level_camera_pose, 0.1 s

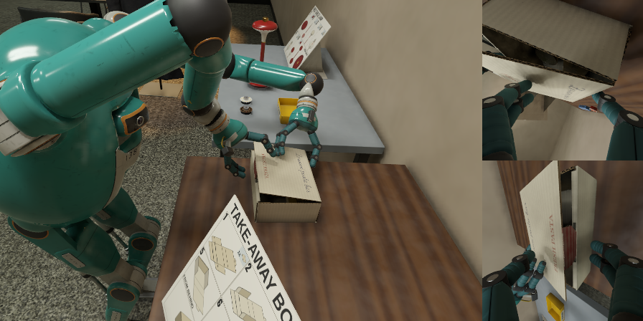R 64 525 647, 64 77 1, -77 64 -3, 85, tips 0 -52 146, 12 50 147, -12 50 147. L 184 539 695, -21 58 -79, 92 38 4, 91, tips 0 55 146, 12 -54 146, -12 -53 147. Base. Camera 637, 3 63 78, 100 -5 0
R516631412564577501423564497085t500500500i500500500m500500500 L546635424479558421592538504091t500500500i500500500m500500500 B500500500

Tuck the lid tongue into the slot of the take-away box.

R521629412560580502420560497085 L546637424481559422593536505076i500510501
